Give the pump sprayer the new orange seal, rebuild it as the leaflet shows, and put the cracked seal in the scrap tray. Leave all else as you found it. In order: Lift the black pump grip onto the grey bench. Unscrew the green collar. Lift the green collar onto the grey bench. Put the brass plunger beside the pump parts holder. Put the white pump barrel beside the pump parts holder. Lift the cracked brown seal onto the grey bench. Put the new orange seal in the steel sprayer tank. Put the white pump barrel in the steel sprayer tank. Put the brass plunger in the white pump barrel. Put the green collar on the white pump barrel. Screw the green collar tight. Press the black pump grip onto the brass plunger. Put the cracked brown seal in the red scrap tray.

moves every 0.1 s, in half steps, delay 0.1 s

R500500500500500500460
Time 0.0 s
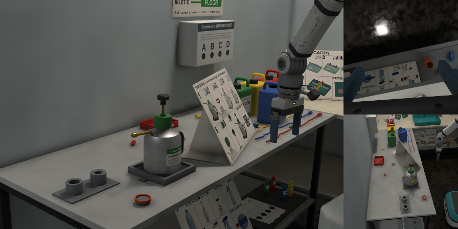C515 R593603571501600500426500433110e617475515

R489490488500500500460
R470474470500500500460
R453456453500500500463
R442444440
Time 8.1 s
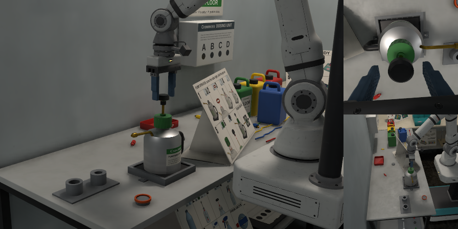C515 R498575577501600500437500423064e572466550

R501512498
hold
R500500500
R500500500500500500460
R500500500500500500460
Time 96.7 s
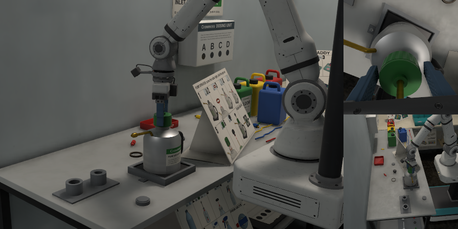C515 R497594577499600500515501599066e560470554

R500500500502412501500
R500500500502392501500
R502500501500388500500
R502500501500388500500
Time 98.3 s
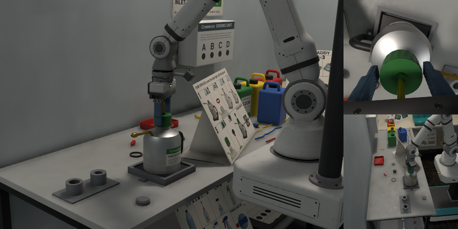C515 R497594577501600500477500403066e560470554

R500500500500388500500
R502500501500388500500
R499502502500388500500
R500502500502390501500
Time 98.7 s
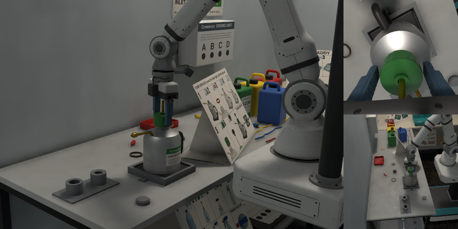C515 R497594577500600500557500418066e560470554

R500500500502390501500
R500498500500388500500
R500498500500388500500
R500500500500390500500
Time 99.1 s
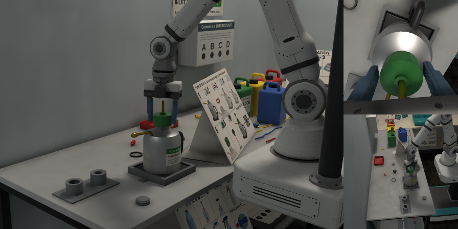C515 R497594577499600501599501488066e560470554

R500500500500390500500
R500500500500388500500
R501500498500396500460
R501500498500436500460
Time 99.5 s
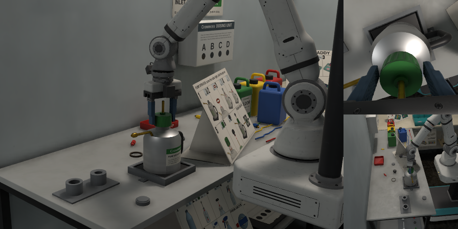C515 R497594578499600500576501566066e560470554

R500500500502476501460
R500500500500496500460
R500500500500500500490
R500500500500502500490
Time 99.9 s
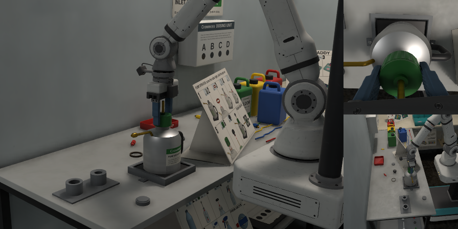C515 R497594577499600500553500585055e560470554

R500500500500502500490
hold
hold
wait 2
R500500500500546500500
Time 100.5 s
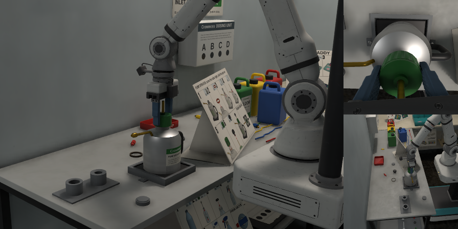C515 R497594577499600500554500584055e560470554

R499500502500592500500
R499500502500610500500
R499500502500612500500
R499500502500612500500
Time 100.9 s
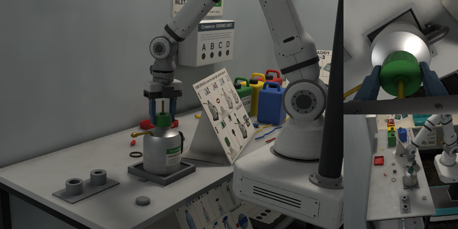C515 R497594577500600500594500534055e560470554

R499500502500610500500
R499500502500610500500
R499500502500612500500
R499498502500612500500
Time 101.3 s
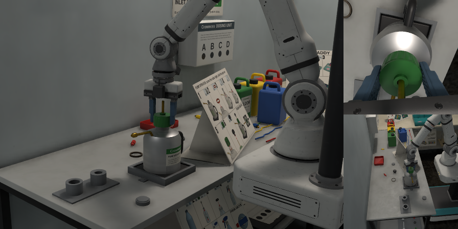C515 R498594577500600501589500454055e560470554

R499498502500612500500
R499498502500612500500
R500498500500612500500
R502498501500610500500
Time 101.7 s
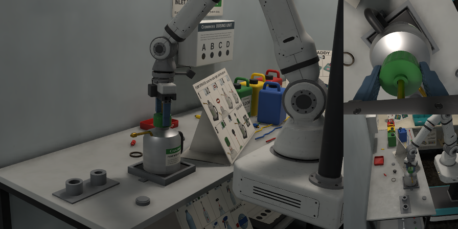C515 R497594577500600500524500403055e560470554

R502498501500610500500
R502498501500612500500
R502498501500612500500
R502500501500612500500
